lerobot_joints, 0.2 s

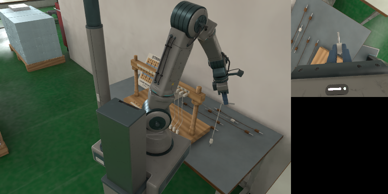R joints 53 10 38 129 -39 38 -95, 428 -181 371, 11 -32 -94, -94 -34 1, 13. Torso joints 610. Base. Camera -523 -364 977, 68 49 -55, 58 -81 0
{"j1.pos": 52.6, "j2.pos": 10.5, "j3.pos": 38.1, "j4.pos": 128.5, "j5.pos": -39.1, "j6.pos": 37.9, "j7.pos": -95.5, "grip.pos": 12, "t1.pos": 610.2, "forward.pos": 0.0, "left.pos": 0.0, "turn_left.pos": 0.0}

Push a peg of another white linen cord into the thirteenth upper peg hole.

{"j1.pos": 53.1, "j2.pos": 9.8, "j3.pos": 38.2, "j4.pos": 129.0, "j5.pos": -38.6, "j6.pos": 37.5, "j7.pos": -96.1, "grip.pos": 0, "t1.pos": 610.2, "forward.pos": -16.8, "left.pos": 0.0, "turn_left.pos": -0.1}
